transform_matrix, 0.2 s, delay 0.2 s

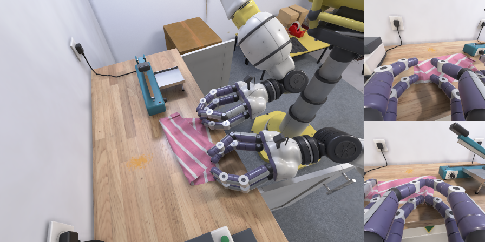R 832 -171 909, 86 -45 -24, -46 -89 0, 0, tips 30 -6 235, 29 12 235, -29 12 235, -29 -11 235. L 944 3 904, 77 -59 -24, -60 -80 0, 36, tips 29 31 235, 29 -31 234, -29 -31 234, -29 31 235. Camera 1152 144 1469, -34 -51 -79, -76 64 -8
right matrix: 0.214 -0.463 0.860 0.832 -0.111 -0.886 -0.449 -0.171 0.970 0.000 -0.241 0.909; gripper: 0.000; thumb: 0.030 -0.006 0.235; index: 0.029 0.012 0.235; middle: -0.029 0.012 0.235; ring: -0.029 -0.011 0.235
left matrix: 0.189 -0.605 0.774 0.944 -0.142 -0.796 -0.588 0.003 0.972 0.002 -0.236 0.904; gripper: 0.036; thumb: 0.029 0.031 0.235; index: 0.029 -0.031 0.234; middle: -0.029 -0.031 0.234; ring: -0.029 0.031 0.235

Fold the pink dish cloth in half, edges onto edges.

right matrix: 0.214 -0.463 0.860 0.832 -0.112 -0.886 -0.450 -0.171 0.970 0.000 -0.242 0.909; thumb: 0.030 0.023 0.218; index: 0.029 -0.031 0.211; middle: -0.029 -0.032 0.210; ring: -0.029 0.032 0.210
left matrix: 0.191 -0.604 0.774 0.942 -0.144 -0.797 -0.587 -0.001 0.971 0.001 -0.239 0.902; gripper: 0.019; thumb: 0.029 0.021 0.235; index: 0.029 -0.022 0.234; middle: -0.029 -0.024 0.234; ring: -0.029 0.021 0.234
